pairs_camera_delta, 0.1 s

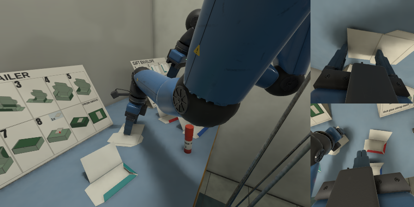R 58 -96 584, -35 75 56, 59 -29 76, 0. L -105 96 606, -27 85 45, -16 42 -89, 74. Base. Camera 321, -2 -94 -35

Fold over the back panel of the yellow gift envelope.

R: position x=-1 y=+1 z=+1 rotation rx=+0.0 ry=+0.0 rz=-0.1 grip=+5 | L: position x=+0 y=+11 z=+0 rotation rx=+2.7 ry=+0.3 rz=-1.0 grip=-2 | base forward=+0 left=+0 turn_left=+0.0
